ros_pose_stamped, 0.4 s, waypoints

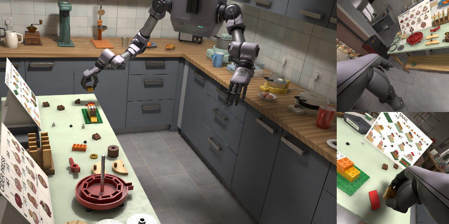R 394 -485 943, 0 0 -100, 73 -68 0, 25, tips 15 27 124, 22 67 125, 5 67 125, -12 41 58, -27 38 53. L 593 425 1179, 0 0 -100, -100 0 0, 96, tips 15 12 123, 26 -105 124, 5 -106 125, -16 -106 122, -40 -102 103. Base. Camera 2084 734 1730, -85 -35 -40, -42 90 10
right_pose: {position: {x: 0.3943, y: -0.4850, z: 0.9433}, orientation: {x: 0.917, y: 0.400, z: 0.001, w: 0.000}}
right_gripper: {position: 0.0251}
right_thumb: {thumb_x: 0.0146, thumb_y: 0.0268, thumb_z: 0.1240}
right_index: {index_x: 0.0222, index_y: 0.0669, index_z: 0.1253}
right_middle: {middle_x: 0.0050, middle_y: 0.0669, middle_z: 0.1250}
right_ring: {ring_x: -0.0116, ring_y: 0.0410, ring_z: 0.0581}
right_little: {little_x: -0.0273, little_y: 0.0380, little_z: 0.0531}
left_pose: {position: {x: 0.5926, y: 0.4247, z: 1.1786}, orientation: {x: -0.707, y: 0.707, z: 0.000, w: 0.001}}
left_gripper: {position: 0.0960}
left_thumb: {thumb_x: 0.0150, thumb_y: 0.0120, thumb_z: 0.1231}
left_index: {index_x: 0.0259, index_y: -0.1054, index_z: 0.1244}
left_middle: {middle_x: 0.0050, middle_y: -0.1062, middle_z: 0.1253}
left_ring: {ring_x: -0.0161, ring_y: -0.1063, ring_z: 0.1217}
left_little: {little_x: -0.0397, little_y: -0.1020, little_z: 0.1032}
base: {forward: 0.0000, left: 0.0000, turn_left: 0.000}

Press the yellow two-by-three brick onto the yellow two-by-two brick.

right_pose: {position: {x: 0.4703, y: -0.4250, z: 0.9416}, orientation: {x: 0.926, y: 0.379, z: 0.000, w: 0.000}}
right_gripper: {position: 0.0106}
right_thumb: {thumb_x: 0.0199, thumb_y: 0.0661, thumb_z: 0.1061}
right_index: {index_x: 0.0202, index_y: 0.0457, index_z: 0.1180}
right_middle: {middle_x: 0.0050, middle_y: 0.0468, middle_z: 0.1158}
right_ring: {ring_x: -0.0115, ring_y: 0.0420, ring_z: 0.0562}
right_little: {little_x: -0.0273, little_y: 0.0390, little_z: 0.0511}
left_pose: {position: {x: 0.5927, y: 0.4246, z: 1.1787}, orientation: {x: -0.707, y: 0.707, z: 0.000, w: 0.000}}
base: {forward: 0.0001, left: 0.0000, turn_left: 0.000}
